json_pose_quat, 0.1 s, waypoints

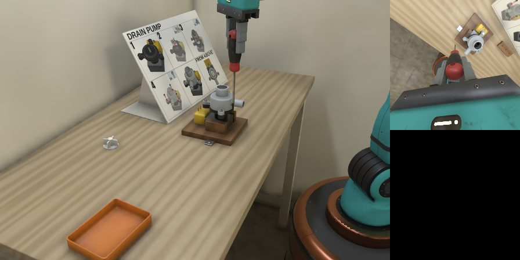R 529 154 282, -1 0 -100, 56 -83 0, 32. Camera 508 1040 526, 12 -87 -48, -99 -13 0
{"arm": {"position": [0.529, 0.154, 0.282], "rotation": [0.001, -0.956, -0.292, 0.003], "gripper": 0.032}}

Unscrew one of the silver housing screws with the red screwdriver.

{"arm": {"position": [0.560, 0.125, 0.285], "rotation": [0.001, -0.965, -0.261, 0.003], "gripper": 0.022}}
